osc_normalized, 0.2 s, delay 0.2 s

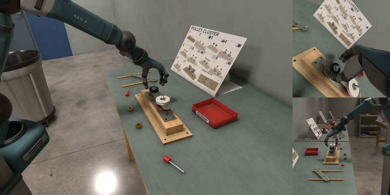R 411 -460 126, 0 0 -100, 59 -81 0, 57, tips 15 11 125, 21 83 126, 4 83 125. Base. Camera -323 -593 505, 84 20 -51, 19 -98 -7

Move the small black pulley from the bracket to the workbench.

[-0.004, -0.004, -0.033, 0.000, 0.000, 0.000, -0.20, 0.000, 0.000, 0.000, 0.000, 0.000, 0.000, 0.000, 0.000, 0.000, 0.000, 0.000, 0.000]
